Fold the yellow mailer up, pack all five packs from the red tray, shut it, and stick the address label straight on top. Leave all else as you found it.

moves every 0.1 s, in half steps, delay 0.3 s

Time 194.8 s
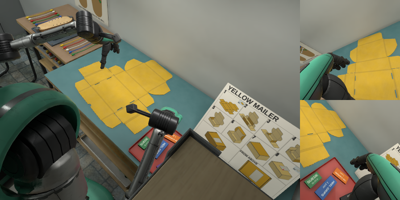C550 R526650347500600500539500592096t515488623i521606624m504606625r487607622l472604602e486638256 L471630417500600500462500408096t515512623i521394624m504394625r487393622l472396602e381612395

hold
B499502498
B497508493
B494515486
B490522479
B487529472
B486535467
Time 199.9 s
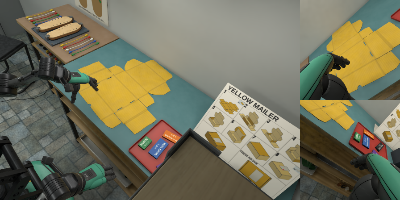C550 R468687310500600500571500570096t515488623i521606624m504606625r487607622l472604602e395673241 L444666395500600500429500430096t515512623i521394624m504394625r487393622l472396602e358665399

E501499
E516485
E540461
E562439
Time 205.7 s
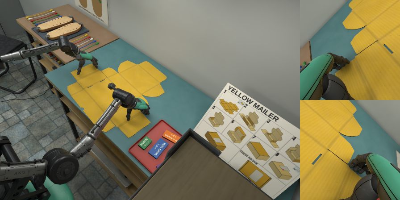C550 R501699395497599489573510568078t515501625i522594625m504593625r488593622l472594607e442662312 L425700471493600494427491432096t515512623i521393624m504390625r487393622l472396602e332656425

R466504476498494503500 L450506463497494505500m500506501
R466504476 L454506461m500505501
R465504477497496501500i499498500 L454506461496496502500
R463504476497496501500 L450508459496494502500
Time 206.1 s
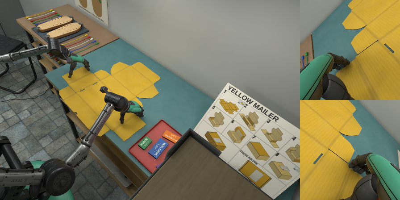C550 R494699391497599489571510570077t515501625i522593625m504592625r488593622l472594607e440667305 L415699464493600494430491430096t515512623i521395624m504393625r487393622l472396602e320660425

R461504472498496503500i500497500 L449508460
R466504471498496503500 L458508466i500499500
R474504474 L470508473m499504501
R485504486 L484508485
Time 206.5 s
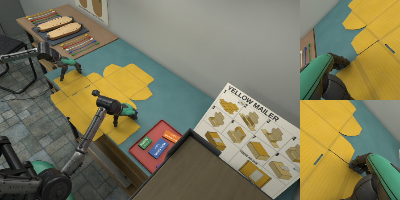C550 R486699386498599489568509572077t515501625i520593626m504593625r488593622l472594607e438671298 L405699456494600493432491427096t515512623i521395624m504394625r487393622l472396602e309662424

L492508495497498505500
hold
L497508498
R500500496499500502500t500498500i501499500m500502500r500501500l500502499 L497502501494500501500
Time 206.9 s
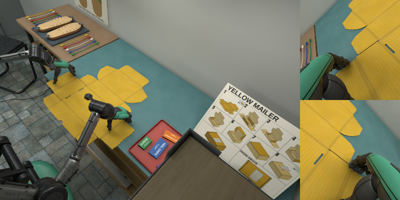C550 R480699381497599489567510574077t515501625i521593625m504593625r488593622l472594607e436673292 L399699451494600493432491427096t515512623i521395624m504393625r487393622l472396602e302663423

R501474479505498503500i501500500 L504476512488500492500e498488511
R499448468510496504500 L514452523483496482500
R470458488508490503500i500501500r500501500 L517450525481488478500m500499500
R435486516504484500500i499502500 L520466520481480478500m500497499
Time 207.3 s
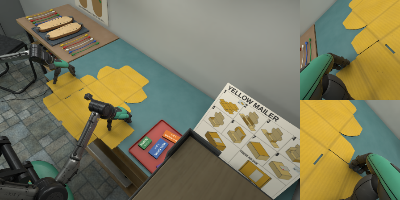C550 R480699381497599489567510574077t515501625i521593625m504593625r488594622l472594607e436673292 L399699451494600492433490427096t515512623i521395624m504394625r487393622l472396602e302663423

R417502530504482498500 L521480518482476479500m500496499
R414502530504482498500 L524484518483476478500
R413500528504482498500 L523484517483476478500
R416498524504482498500 L523484517482476479500
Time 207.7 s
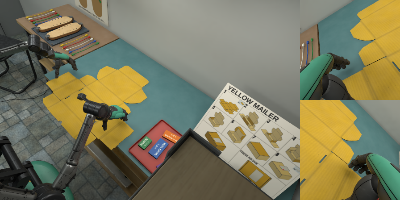C550 R474692379496600495561507579080t515499624i521593626m504594625r488595622l473594607e436674288 L403691455509597480437490423096t515512623i521395625m503396626r487393622l472396602e303661424

R418498524504484500500 L523484517482476479500
R426500524504486500500 L523484517482476479500
R440508519503488499500 L521488516481476481500
R457518515501490498500 L523492517479476482500
